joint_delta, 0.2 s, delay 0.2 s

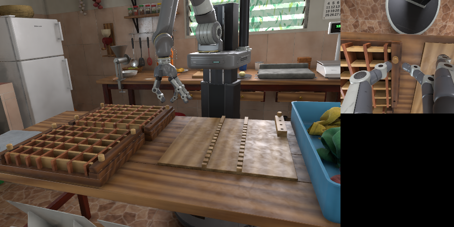R joints 4 23 -10 140 10 21 -137, 386 -73 116, -1 2 -100, -25 97 2, 25, tips 0 -25 175, 30 106 171, 0 23 178, -30 104 172. Torso joints 831. Base. Camera 1355 626 418, -78 -55 -30, -56 82 -6

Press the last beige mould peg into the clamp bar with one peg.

R301461452517508528783501t500500500i500519486m500501500r500520486 B500500500
